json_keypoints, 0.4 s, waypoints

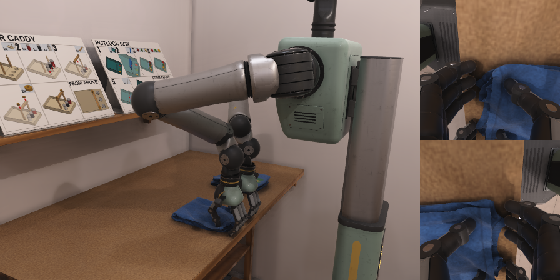R 280 -22 822, 5 4 -100, -100 0 -5, 37, tips 0 -28 144, 23 28 146, 0 27 146, -23 28 146. L 278 100 822, 5 -4 -100, 100 0 5, 37, tips 0 28 144, 23 -27 146, 0 -27 146, -23 -27 146. Base. Camera -195 1138 1363, 45 -86 -22, -88 -47 4
{"right": {"points": [273.7, -25.8, 942.0, 308.6, -21.6, 823.7, 251.4, -21.5, 820.7], "thumb": [0.0, -28.2, 144.4], "index": [23.0, 27.9, 146.3], "middle": [0.0, 26.8, 146.5], "ring": [-23.0, 27.5, 146.4]}, "left": {"points": [272.0, 105.0, 941.3, 306.5, 100.3, 822.9, 249.3, 100.3, 820.1], "thumb": [0.0, 27.8, 144.0], "index": [23.0, -26.8, 146.1], "middle": [0.0, -27.2, 146.0], "ring": [-23.0, -27.0, 146.1]}, "base": [0.0, 0.0, 0.000]}

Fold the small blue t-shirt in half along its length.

{"right": {"points": [277.3, -28.2, 940.0, 302.0, -22.4, 821.1, 263.5, -22.4, 819.4], "thumb": [0.0, -15.2, 141.3], "index": [23.0, 20.1, 145.2], "middle": [0.0, 19.2, 145.5], "ring": [-23.0, 19.9, 145.4]}, "left": {"points": [277.5, 106.2, 939.3, 307.7, 100.4, 820.5, 257.1, 100.4, 818.5], "thumb": [0.0, 23.8, 145.0], "index": [23.0, -22.3, 146.3], "middle": [0.0, -22.9, 146.2], "ring": [-23.0, -22.4, 146.3]}, "base": [0.1, 0.1, 0.000]}
